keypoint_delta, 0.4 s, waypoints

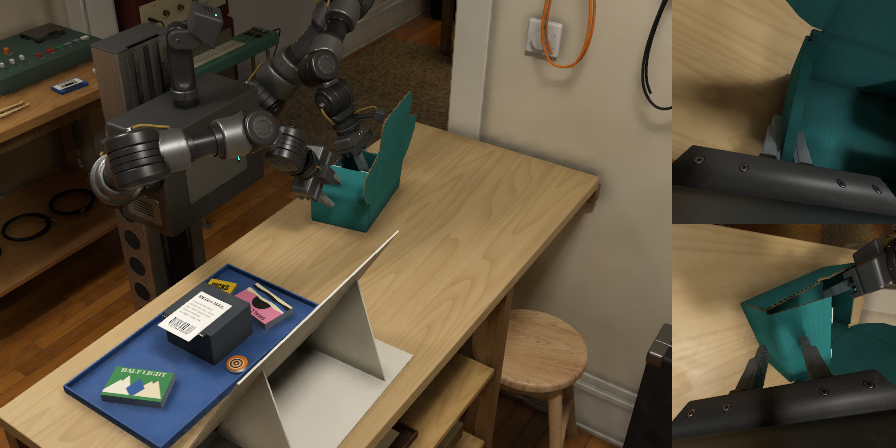R -21 938 1510, 43 78 46, 32 -61 73, 44. L 68 1008 1704, 39 90 -17, -40 0 -92, 9. Base. Camera 1879, -1 56 83, 100 1 0

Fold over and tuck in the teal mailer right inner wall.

R503501504496505491500502500 L501506499503498505499498497 B500500500
